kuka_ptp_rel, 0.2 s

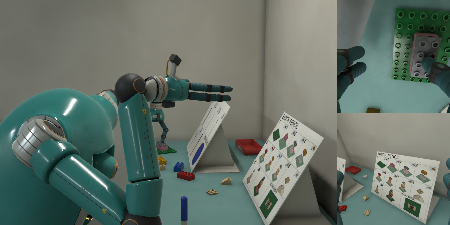R joints 79 31 12 139 64 -88 117, 457 -60 411, 58 81 -7, 80 -58 -12, 126, tips 0 -75 146, 12 74 147, -12 74 147. L joints -32 73 63 55 -98 98 -20, 80 807 59, -8 -4 -100, 80 60 -9, 72, tips 0 45 145, 12 -44 146, -12 -44 147. Torso joints 377. Base. Camera 633 -1199 548, -23 96 -17, 97 23 -1

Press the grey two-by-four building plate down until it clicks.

R: PTP_REL {A1 0.14, A2 -0.06, A3 -0.26, A4 -0.07, A5 -0.22, A6 0.01, A7 0.05}
L: PTP_REL {A1 1.06, A2 -0.30, A3 -1.61, A4 -0.34, A5 -0.10, A6 -0.96, A7 -0.17}
L: GRIP(72.3)
